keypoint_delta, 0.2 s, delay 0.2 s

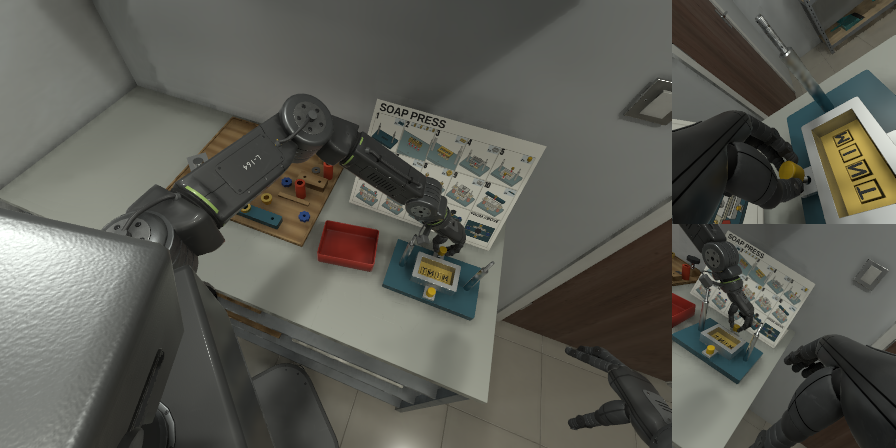R 375 503 51, -21 96 19, 31 -12 94, 81, tips 13 -10 103, 18 89 104, 3 90 105, -11 90 102, -24 88 86. L 299 683 379, -1 100 -1, -99 0 12, 13, tips 13 -26 104, 21 -51 105, 5 -52 105, -8 -36 47, -18 -35 43. Base. Camera 753, 3 83 55, 100 -4 0

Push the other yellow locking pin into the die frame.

R500500500t500500500 L500506500512500498488500501t502488496i498507497m500505498r500501500l500500500 B500500500
